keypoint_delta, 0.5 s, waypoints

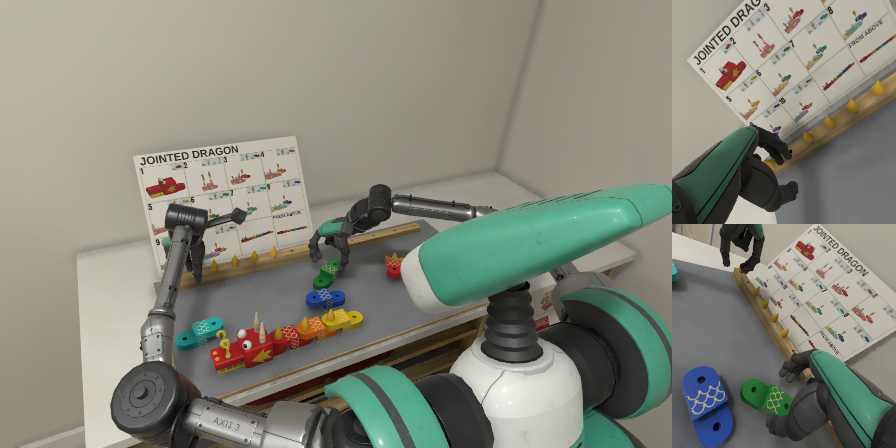R 22 659 886, -2 100 0, -84 -1 55, 55, tips 15 12 124, 24 82 125, 6 82 126, -10 40 66, -22 39 59. L -278 640 801, 2 100 -1, 46 -2 -89, 31, tips 15 -24 124, 24 -69 125, 7 -69 125, -10 -40 66, -21 -39 60. Base. Camera 726, 3 53 85, 100 -6 0

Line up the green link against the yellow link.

R500500500496499503504500498t500499500i500500500m500500500r500500500l500501500 L437503519498501498493500506t500501500i500499500m500500500r500500500l501500500 B500500500
